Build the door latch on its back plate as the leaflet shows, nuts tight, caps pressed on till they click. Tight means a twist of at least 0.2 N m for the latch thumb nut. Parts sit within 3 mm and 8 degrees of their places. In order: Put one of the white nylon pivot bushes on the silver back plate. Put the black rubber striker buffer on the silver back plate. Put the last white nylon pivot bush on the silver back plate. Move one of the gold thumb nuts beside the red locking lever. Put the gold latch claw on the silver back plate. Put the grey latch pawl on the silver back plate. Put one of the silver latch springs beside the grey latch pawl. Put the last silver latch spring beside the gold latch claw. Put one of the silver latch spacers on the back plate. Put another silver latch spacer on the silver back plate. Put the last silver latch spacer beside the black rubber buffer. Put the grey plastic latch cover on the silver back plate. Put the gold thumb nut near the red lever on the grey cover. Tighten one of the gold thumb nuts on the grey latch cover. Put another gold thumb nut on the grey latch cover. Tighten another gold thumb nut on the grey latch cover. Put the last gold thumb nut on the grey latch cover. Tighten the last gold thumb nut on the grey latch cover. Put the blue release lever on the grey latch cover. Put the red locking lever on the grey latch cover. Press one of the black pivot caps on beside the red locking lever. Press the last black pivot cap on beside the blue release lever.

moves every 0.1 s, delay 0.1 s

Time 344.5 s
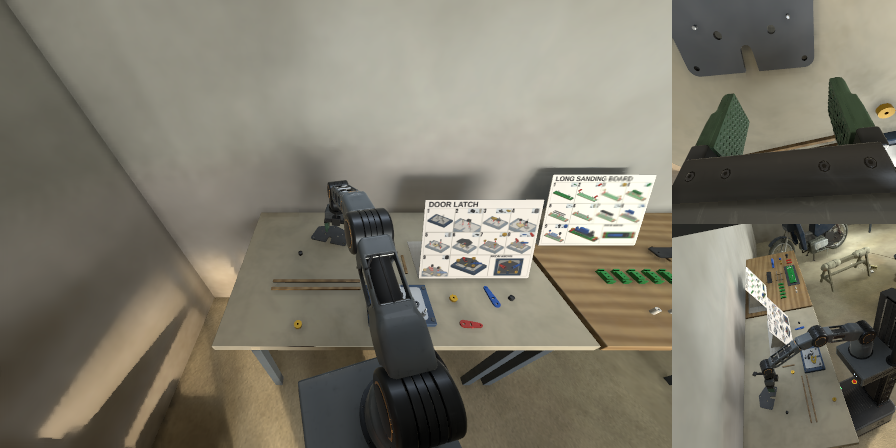C543 R501669418500600500598500480077e517592339

hold
R500503500
R500511500
R500520500
R500528500
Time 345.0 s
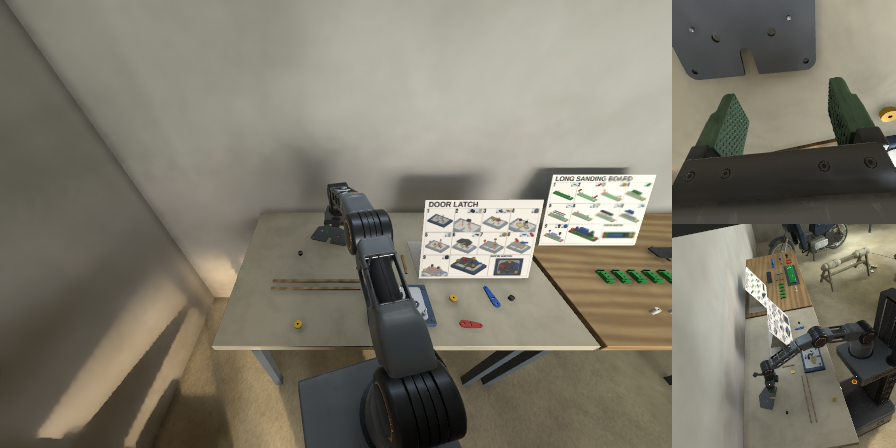C543 R501674418500600500598500480077e517595340

R501531500500501500500
R500525500
R500517500
R500511499
R500507500
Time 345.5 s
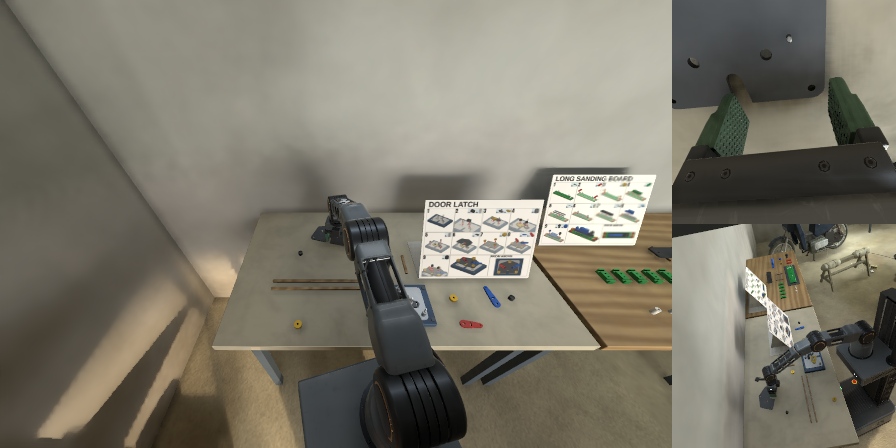C543 R501686418500600500598500479077e516602342

R500504500
hold
hold
hold
R501502500
R501504500500499500500
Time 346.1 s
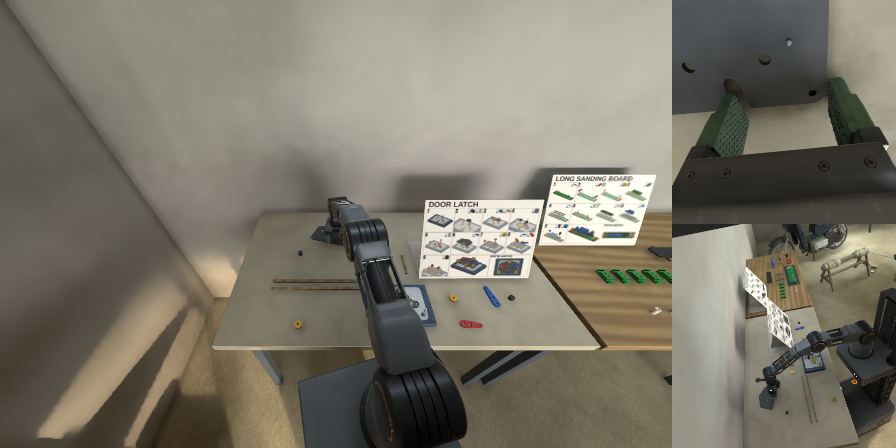C543 R501687418500600500598500479077e516603342

R501505500
R501504500
R500503499
R499503499
hold
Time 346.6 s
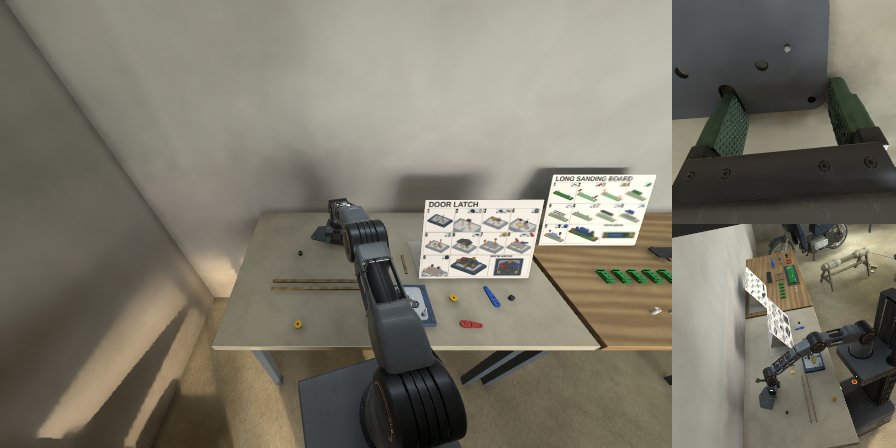C543 R501689417500600500598500480077e516604342

hold
R500500500500500500460
R500500500500500500460
R500500500500500500460
hold
R501500500500500500460
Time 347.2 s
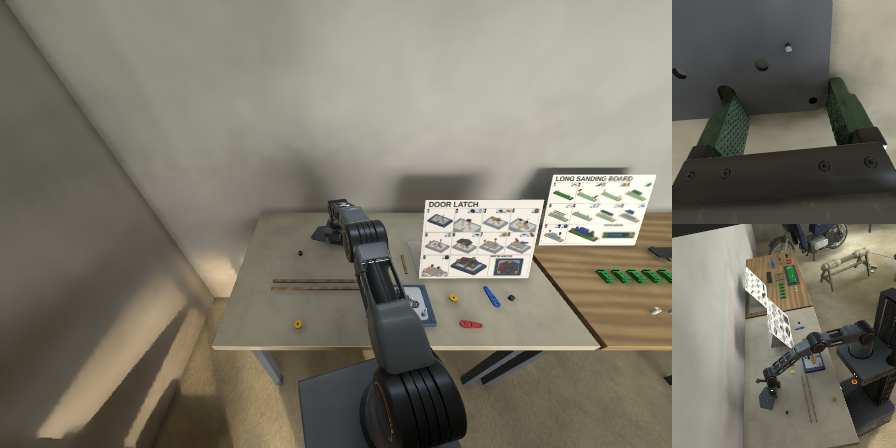C543 R501690417500600500598500480072e516604342

R500499500500500500490
R500499500500500500490
R500500500500500500490
hold
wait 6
R501490501
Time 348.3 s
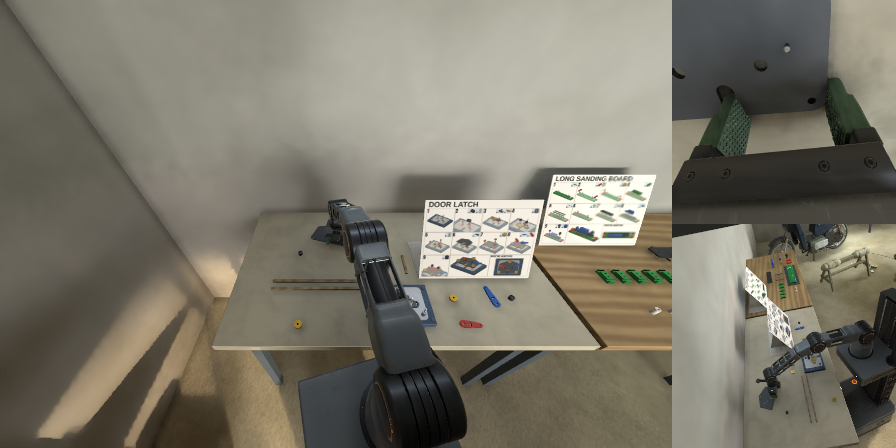C543 R501690417500600500598500480072e516604342

R501478501
R500464499
R501457494500499500500
R510464483500497500500
R521477471500496500500
